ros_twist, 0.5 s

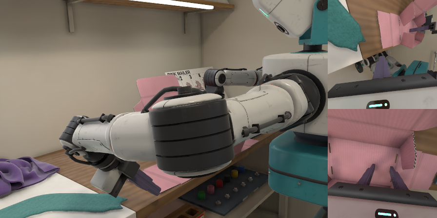R 408 -73 15, 2 0 -100, -1 -100 0, 56. L 318 333 43, -2 -71 -71, -1 -71 71, 0. Base. Camera -168 806 380, 67 -72 -20, -74 -67 -4

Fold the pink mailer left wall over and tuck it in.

right_twist: {linear: {x: -0.026, y: 0.000, z: -0.001}, angular: {x: 0.00, y: 0.00, z: 0.00}}
right_gripper: {position: 0.056}
left_twist: {linear: {x: 0.000, y: 0.000, z: 0.000}, angular: {x: 0.00, y: 0.00, z: 0.00}}
left_gripper: {position: 0.000}
cmd_vel: {linear: {x: 0.000, y: 0.000}, angular: {z: 0.000}}
